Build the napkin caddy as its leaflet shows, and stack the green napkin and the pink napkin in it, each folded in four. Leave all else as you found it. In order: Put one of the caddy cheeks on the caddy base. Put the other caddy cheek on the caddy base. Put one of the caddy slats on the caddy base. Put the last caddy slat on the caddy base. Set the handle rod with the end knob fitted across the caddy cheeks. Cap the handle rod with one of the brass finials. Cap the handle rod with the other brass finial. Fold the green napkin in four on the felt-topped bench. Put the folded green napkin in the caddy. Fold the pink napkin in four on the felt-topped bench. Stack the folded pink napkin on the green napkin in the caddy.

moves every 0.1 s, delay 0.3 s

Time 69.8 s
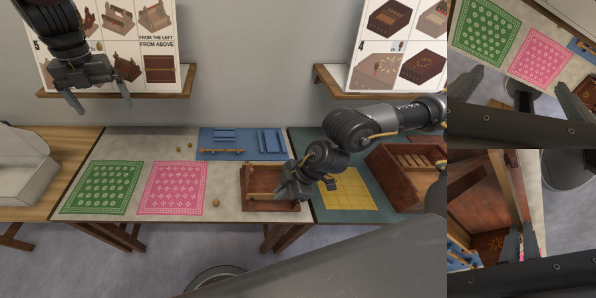C550 R543637320466594500499499400007e624552329 L421575355500600500597500526110e399503297 E485550

hold
hold
R500500500
hold
hold
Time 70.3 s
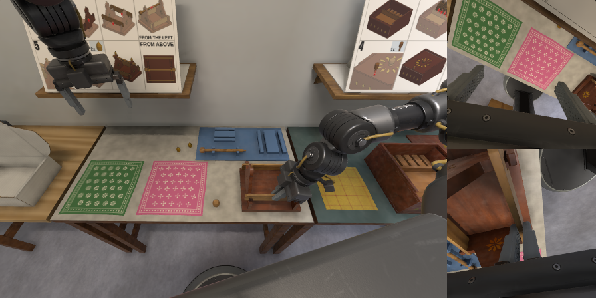C550 R542638320466594500499499400007e623553330 L421575355500600500597500526110e399503297 E485550

hold
R501499501
R501500501
R500502500
R500503500
R500503500
R500504500
R500505500
R500506500
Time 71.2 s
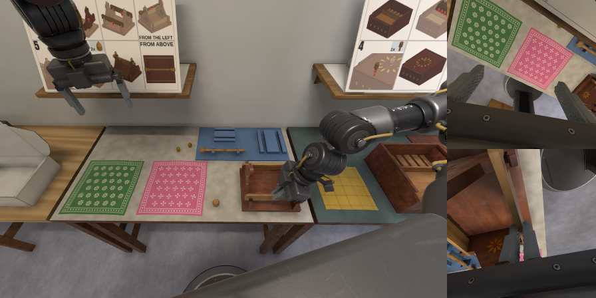C550 R542638321466594500499499400007e623554329 L421575355500600500597500526110e399503297 E485550

R500506500
R500506500
R499506499
R499506499
R500506499
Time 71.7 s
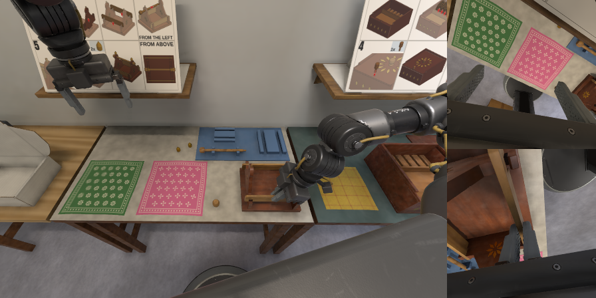C550 R542641321466594500499499400007e623556329 L421575355500600500597500526110e399503297 E485550

R500506500
R500505500
R499505500
R499506500
R500506500
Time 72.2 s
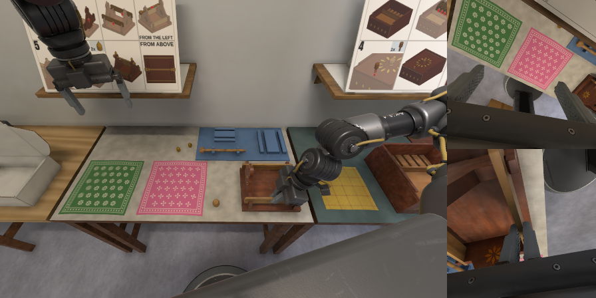C550 R542644320466594500499499400007e623558329 L421575355500600500597500526110e399503297 E485550

R501506501
R501506501
R500506500
hold
R501506500500500500500
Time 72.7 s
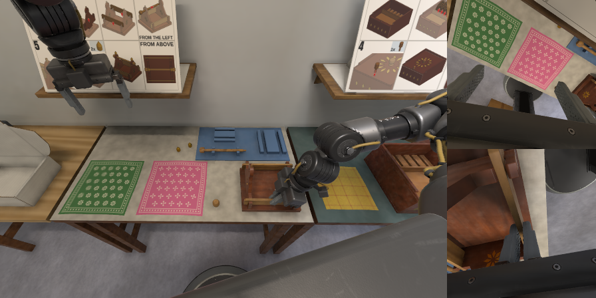C550 R542647320466594500499499400007e623560329 L421575355500600500597500526110e399503298 E485550

hold
hold
hold
R500503500
R500500500500500499521
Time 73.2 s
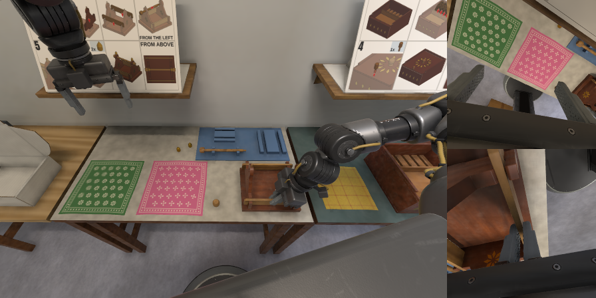C550 R542647321465594500499500400007e624560329 L421576355500600500597500526110e399503298 E485550

hold
hold
hold
hold
hold
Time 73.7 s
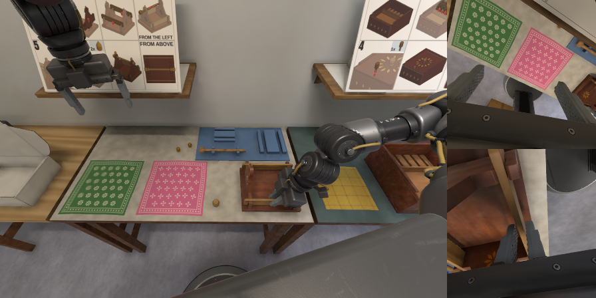C550 R542647320465594500499500400028e623560329 L421575355500600500597500526110e399503297 E485550

R500499500
R500495500499500500500
R500491499498500500500e499489502
R500486500497500500500
R498482501496500499500
R496480502494500498500
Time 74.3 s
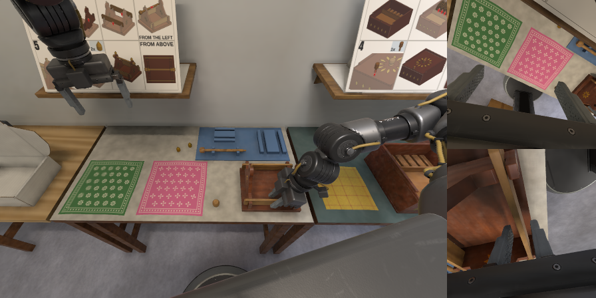C550 R542646320465594500499499400028e623559329 L421575355500600500597500526110e399503297 E485550

R493478502493500497504
R491475503493500496500
R490473503493499495503
R487472503493499495500
R484474502494499494500
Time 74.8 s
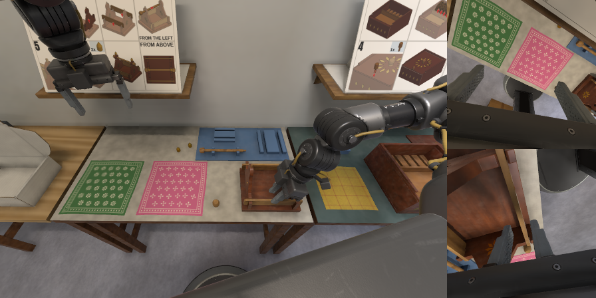C550 R540637321468594491499490400028e619550333 L421576355500600500597500526110e398503297 E485550

R479473501497499494503
R475471501499499494507
R472469500500499494500e457466515
R471470500501499494503
R468475500502499493500
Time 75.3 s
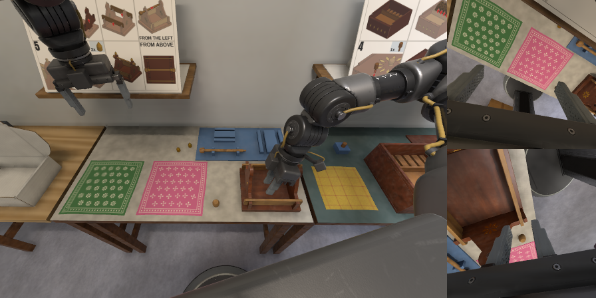C550 R532623322477596483499482402036e604537341 L421576355500600500597500526110e398503297 E485550

R466483501503499491503
R463492503505499489500
R460499504506499488503
R457502503507499487500
R457503501507499487500e417486492
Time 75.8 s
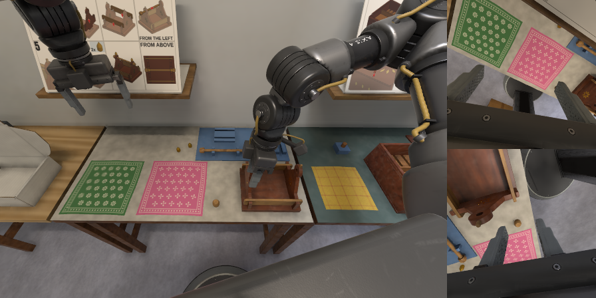C550 R517611323490598486498485401044e576523347 L421576355500600500597500526110e398504298 E485550

R462503499506498489500e426481484
R468503499506499490503e437483481
R478502500505499493500e455490484
R485502500503500496500
R494501501501500498500
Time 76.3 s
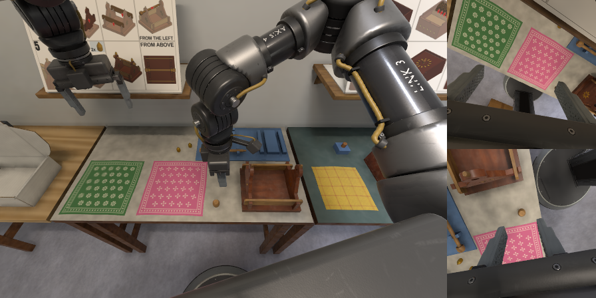C550 R498612323510599495498495400047e544517345 L421576355500600500597500526110e399504297 E485550

hold
hold
hold
hold
R500502500 L500502500
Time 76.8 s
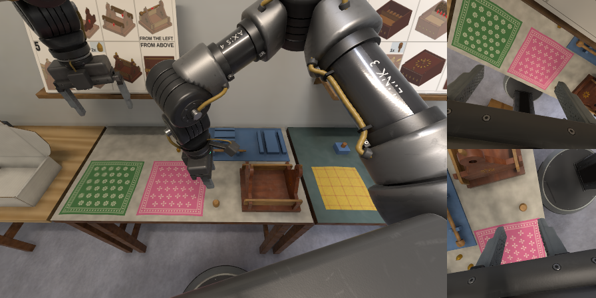C550 R491613324518598500499500400050e531515340 L421576355500600500597500526110e398504297 E485550

R500507500e500507500 L500507500e500508500
R500516500e500515499 L500516500e500516500
R500523500e500523500 L500524500e500523500
R500528500e499527501 L500528500e498526501
R500526500e499525501 L500526500e498525501
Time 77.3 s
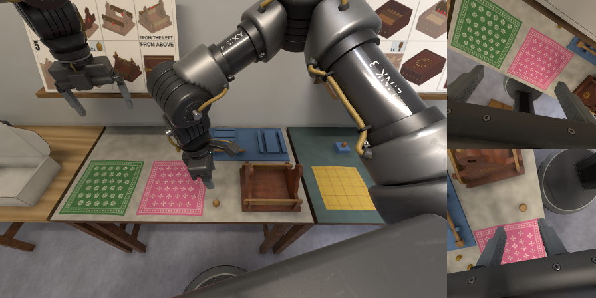C550 R491613324517598500499500400050e530515340 L421576355500600500597500526110e398504298 E485550

R500523500e500523500 L500522500e499522500
R500521500e500521500 L500521500e500521500
R500520500e501521500 L500520500e501521500
R500522500e500522500 L500522500e500522500
R500522500e500522500 L500522500e500522500
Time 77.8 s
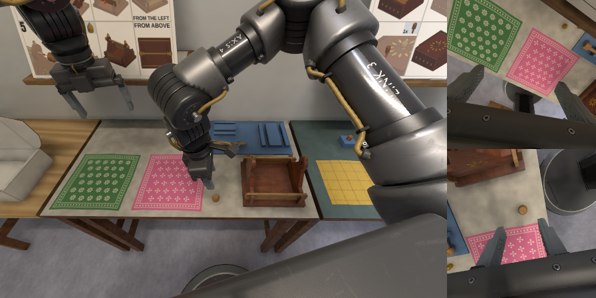C550 R491615324518598500499500400050e530516340 L421578355500600500597500526110e398505298 E485550

R500518500e501519499 L500518500e501520499
R500510500e502512498 L500510500e503513499
hold
hold
hold
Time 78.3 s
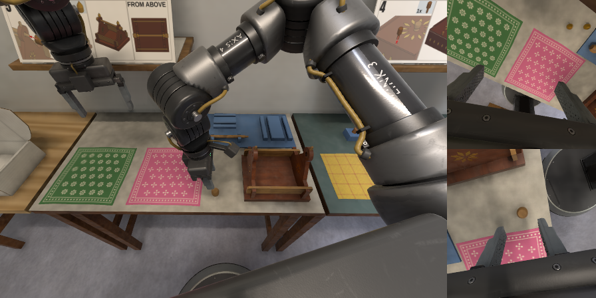C550 R491613324518598500499500400050e531515340 L421576355500600500597500526110e399504297 E485550

hold
hold
R500504500500500500503 L501501500501501500500
R500509499500500500497 L503502499502503499496e496497496
R500515499 L505504500503506498500
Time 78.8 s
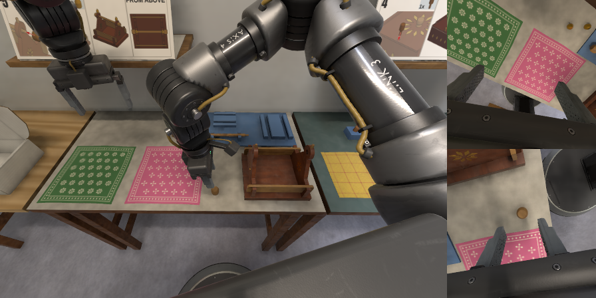C550 R491613324517598500499500400050e531515340 L421576355500600500597500526110e399504298 E485550

R500520500500499500495 L506507501505509497496e490495491
R500523501 L507510501506512496500
R501525501 L508510501507514496496
R501522501 L509510501508515495500
R501520501 L510511501508515495495
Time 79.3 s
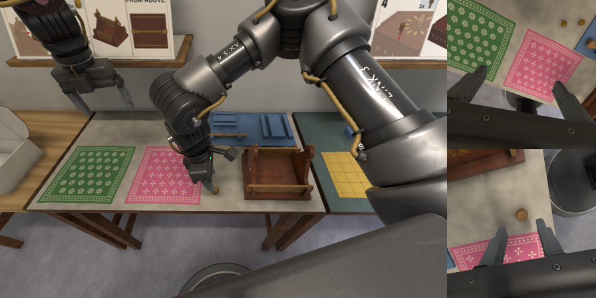C550 R491619324518598500499500400045e529519341 L423578355503600505599496516102e396503296 E485550

R501515500 L510511501508515495500
R501511499500500501503 L510511501508515495496
R502509499 L509511501508515495500
R503510500 L510512501508515495496
R503509501501500500496 L510511502508515495500
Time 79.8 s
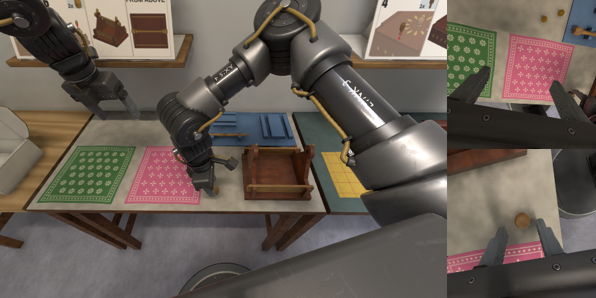C550 R492629324518598500499500400045e527527343 L428583356514598516599488489089e387506292 E485550

R502508500501500500494 L510510502508515495496e487510495
R501508499500500500500 L510510502508515495500
R501508499 L510510501508515495496
R501506500 L510511501508515495500
L509511501508515496495
